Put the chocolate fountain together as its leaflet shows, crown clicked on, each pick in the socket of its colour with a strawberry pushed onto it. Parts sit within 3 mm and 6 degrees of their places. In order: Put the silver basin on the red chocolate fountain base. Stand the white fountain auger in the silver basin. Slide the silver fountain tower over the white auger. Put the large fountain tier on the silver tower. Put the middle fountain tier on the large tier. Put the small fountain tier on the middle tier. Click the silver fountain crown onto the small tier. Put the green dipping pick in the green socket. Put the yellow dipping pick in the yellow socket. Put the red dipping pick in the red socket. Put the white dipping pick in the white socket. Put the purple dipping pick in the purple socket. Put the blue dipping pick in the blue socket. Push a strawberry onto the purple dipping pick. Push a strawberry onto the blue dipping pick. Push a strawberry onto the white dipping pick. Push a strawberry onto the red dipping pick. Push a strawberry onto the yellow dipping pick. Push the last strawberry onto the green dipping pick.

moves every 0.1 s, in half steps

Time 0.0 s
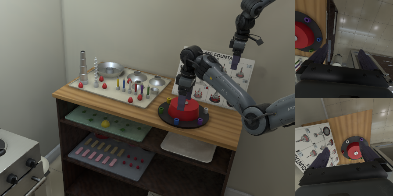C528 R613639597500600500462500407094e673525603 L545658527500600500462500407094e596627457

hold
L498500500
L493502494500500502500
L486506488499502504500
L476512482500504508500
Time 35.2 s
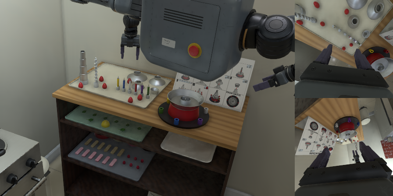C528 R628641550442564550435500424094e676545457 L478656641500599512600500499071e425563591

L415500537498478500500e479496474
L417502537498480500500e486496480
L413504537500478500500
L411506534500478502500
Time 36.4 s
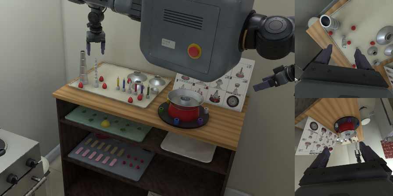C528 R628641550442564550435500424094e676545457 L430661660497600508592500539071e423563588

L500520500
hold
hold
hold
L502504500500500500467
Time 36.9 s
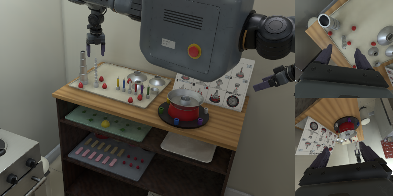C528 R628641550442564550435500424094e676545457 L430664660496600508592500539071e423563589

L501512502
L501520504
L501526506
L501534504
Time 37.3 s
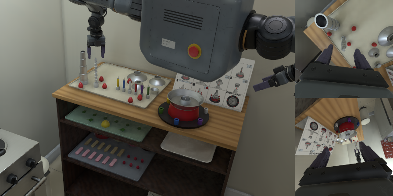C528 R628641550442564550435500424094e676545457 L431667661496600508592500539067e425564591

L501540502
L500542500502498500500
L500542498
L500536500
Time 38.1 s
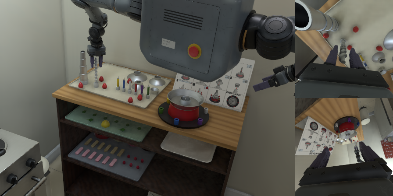C528 R628641550442564550435500424094e676545457 L431681662496600508592500539038e428568596

hold
hold
L498500501500500500462
L496500501
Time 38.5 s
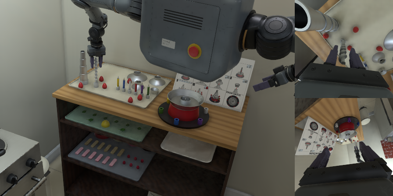C528 R628641550442564550435500424094e676545457 L431682662496600508592500539038e429568596

hold
hold
hold
hold
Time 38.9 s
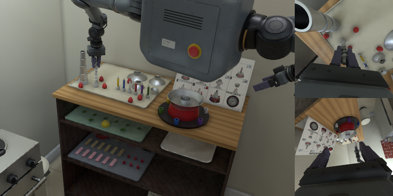C528 R628641550442564550435500424094e676545457 L430682662496600508592500539020e429568596

hold
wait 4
L498486500
L499472498
L499458496
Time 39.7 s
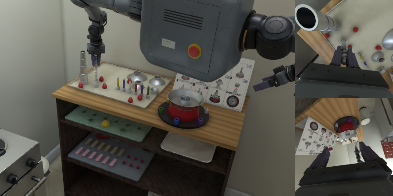C528 R628641550442564550435500424094e676545457 L430679662496600509592500539020e427567595

L501446496
L505432497
L509422496498502500500
L521424491498506500500
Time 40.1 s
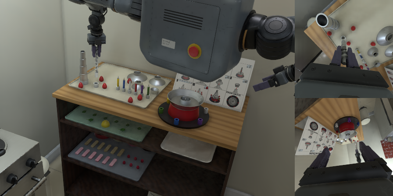C528 R628641550442564550435500424094e676545457 L432662660496600509592500538020e423563589

L537432482500508500500
L553448476500510500500
L561464469498512500500
L566472467498514500500
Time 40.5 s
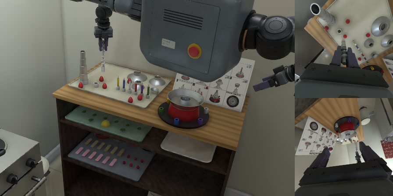C528 R628641550442564550435500424094e676545457 L442652656497600509595500532020e421560585

L569476463500516500500
L569480463500516500500e496504493
L568486465498516500500
L572492466499516498500
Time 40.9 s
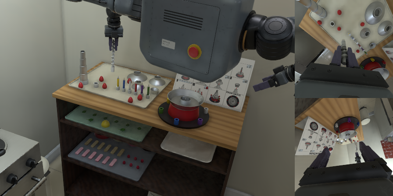C528 R628641550442564550435500424094e676546456 L457648648497600509598501520020e420560583

L576498465499518498500
L574500465500518500500
L573502464500518500500
L574500465500518500500
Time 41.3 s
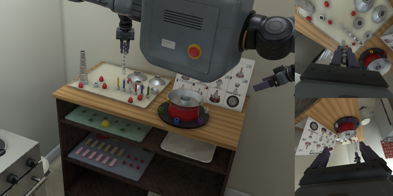C528 R628641550442564550435500424094e676546456 L475648639499600509600500505020e422560586

L575496469500518500500
L574496468498518500500
L572496466498518500500
L573498464500518500500
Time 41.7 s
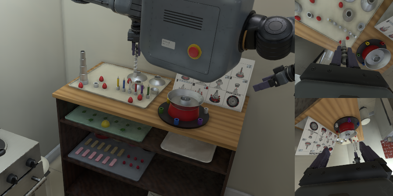C528 R628641550442564550435500424094e676546456 L491647631500600509600500491020e427563594

L573500462500520500500
L575498463500520500500e541514545
Re499494504 L576496465500518500500e548504549
L574498468498518500500e552496550
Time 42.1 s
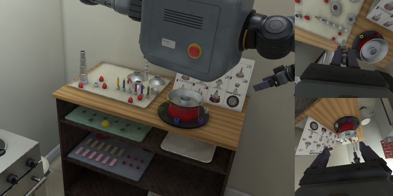C528 R628641550442564550435501424094e676545457 L505647624501600509598501479020e435566603

Re499506496 L575496469498520500500e560494551
L575500469500518500500e564496550
L574504465500518500500e569496548
L577500463500518500500e575484547
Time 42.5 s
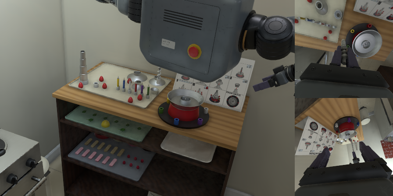C528 R628641550442564550435500424094e676545457 L522647617503600509594501465020e449565614

Re499496504 L578498467500518498500e584474543
L577500469500518500500e587468540
L575500469498518500500e591464532
Re501504496 L575498469498518500500e593456525
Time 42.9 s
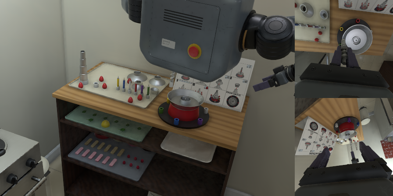C528 R628640550442564550435500424094e676544457 L541647609504600508587500451020e469558623

L574500466500520500500e594456519
L572504468500518500500e592474512
L571508470500516498500e584492508
L558520475500514498500
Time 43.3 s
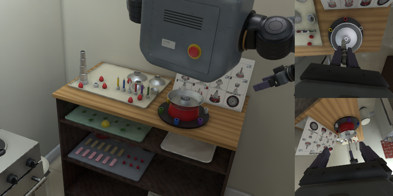C528 R628641550442564550435500424094e676545457 L557648602505600508580500439020e490552626

L540528481500510500500
L519530490
L504526499
L498516501
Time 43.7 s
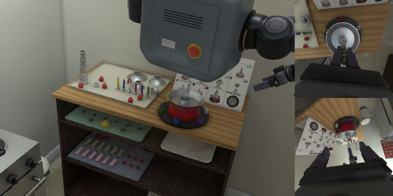C528 R628641550442564550435500424094e676545457 L560654600505600507578501437020e497556626

hold
hold
L497502497
L493504496
L493506496
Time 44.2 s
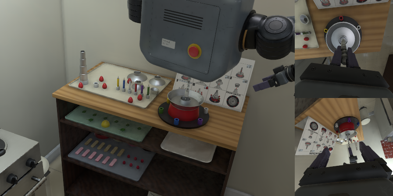C528 R628641550442564550435500424094e676545457 L559655600505600507578500437020e496557626

L497506497
L499506498
hold
L500502500
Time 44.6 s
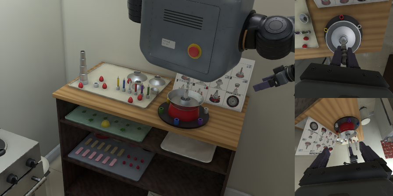C528 R628641550442564550435500424094e676545457 L559656599505600507578500437020e496558626

hold
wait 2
L502502500
L503504503
L501506502
